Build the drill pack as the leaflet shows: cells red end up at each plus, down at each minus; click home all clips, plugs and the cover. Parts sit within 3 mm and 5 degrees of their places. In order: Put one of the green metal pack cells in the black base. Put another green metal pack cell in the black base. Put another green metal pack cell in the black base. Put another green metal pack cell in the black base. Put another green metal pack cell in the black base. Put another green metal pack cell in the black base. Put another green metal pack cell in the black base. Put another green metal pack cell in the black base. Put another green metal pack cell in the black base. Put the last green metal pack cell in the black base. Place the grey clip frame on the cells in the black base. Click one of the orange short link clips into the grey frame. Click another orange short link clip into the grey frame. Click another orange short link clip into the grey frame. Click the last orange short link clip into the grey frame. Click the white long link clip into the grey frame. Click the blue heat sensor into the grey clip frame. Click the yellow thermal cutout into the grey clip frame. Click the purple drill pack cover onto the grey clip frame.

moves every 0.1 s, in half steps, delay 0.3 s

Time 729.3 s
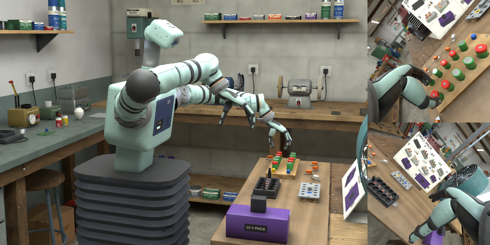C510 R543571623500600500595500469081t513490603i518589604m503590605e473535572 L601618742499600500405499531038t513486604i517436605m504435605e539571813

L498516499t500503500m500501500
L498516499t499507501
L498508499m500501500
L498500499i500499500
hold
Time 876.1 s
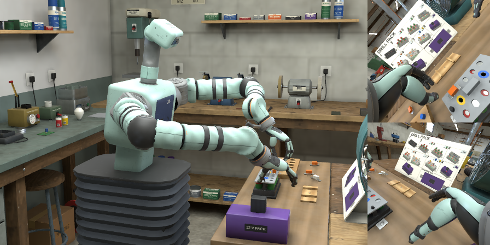C510 R572611604507586550599500485081t513490603i518589604m503590605e474565568 L588610668503600497409504541018t512476604i518445605m504445606e569556752

L526504530500532500500
L526504530500532500500t500501500
L526504530500532500500
L526504530500530500500i500499500m500499500
L526506530502532501500
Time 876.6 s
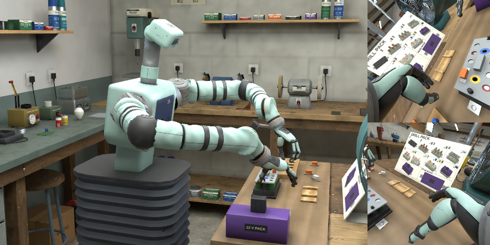C510 R572611604507586550599500485081t513490603i518589604m503590605e474565568 L596613675502600497426503567020t512477604i517444605m504444606e568560765

L525504527502532501500t501501500
L527504528500532500500
L527504528501532498500i500499500m500499500
L524504529503532499500t500501500
L524504529502532501500t500501500
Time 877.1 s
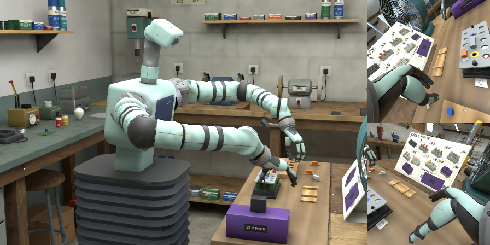C510 R572611604507586550599500485081t513490603i518589604m503590605e474565568 L604614683500600498449502586022t513478604i517443605m504443606e566562773

L526506530502532501500
L527506528503532499500t500501500i500499500m500499500
L525506527501532498500
L525504527500532500500t500501500i500499500m500498500
L526504530502532501500t500501500
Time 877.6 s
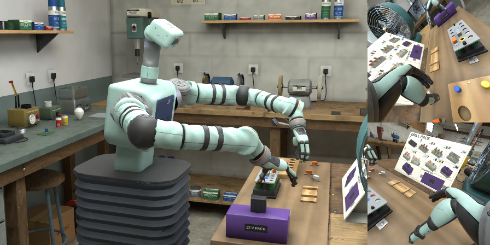C510 R572611604507586550599500485081t513490603i518589604m503590605e474565568 L611617691500600499478501598024t513479604i517442606m504442606e565567774

L525506527503528499500
L523518526503518499500
L519530525
L513536517
L507536511
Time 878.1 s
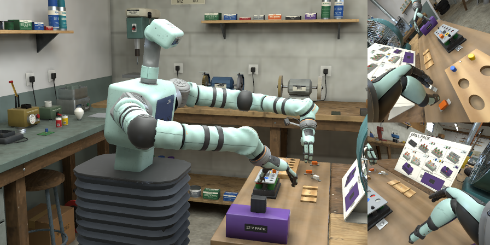C510 R572611604507586550599500485081t513490603i518589604m503590605e474565568 L619619698500600500506500600027t513480604i517441606m504440606e566572768

L501526504
L497516501
L496512501
L497510501
L497506501
